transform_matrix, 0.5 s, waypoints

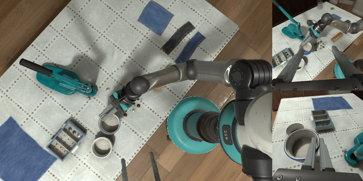R 515 -100 856, 69 44 -57, 50 -86 -6, 9. L 387 48 1067, 9 -77 -63, -99 -14 3, 80. Camera 384 -89 1805, -1 -11 -99, -100 9 0
right matrix: 0.520 0.498 0.694 0.515 0.241 -0.865 0.440 -0.100 0.819 -0.062 -0.570 0.856; gripper: 0.009
left matrix: 0.113 -0.989 0.092 0.387 -0.622 -0.142 -0.770 0.048 0.775 0.030 -0.631 1.067; gripper: 0.080

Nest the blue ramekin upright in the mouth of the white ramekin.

right matrix: 0.514 0.543 0.664 0.548 0.270 -0.837 0.475 -0.032 0.814 -0.065 -0.577 0.855; gripper: 0.000
left matrix: 0.112 -0.989 0.092 0.387 -0.622 -0.142 -0.770 0.048 0.775 0.029 -0.631 1.067
